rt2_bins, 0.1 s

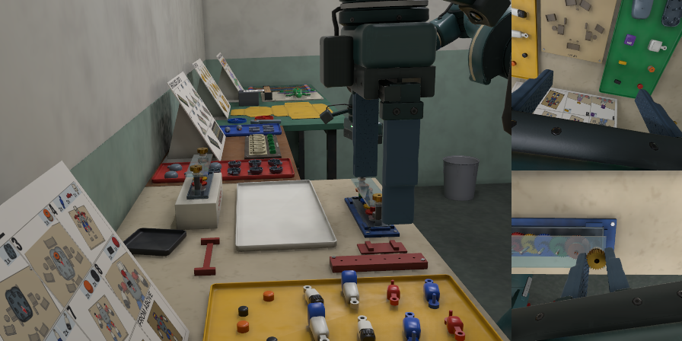R 289 -458 86, 0 0 -100, 26 -97 0, 23. L 425 376 305, 0 0 -100, 0 100 0, 110. Base. Camera 514 790 429, 2 -97 -26, -100 -1 -4

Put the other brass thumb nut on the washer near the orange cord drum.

0 128 128 128 128 128 93 255 128 128 128 128 128 128 0 128 128 128
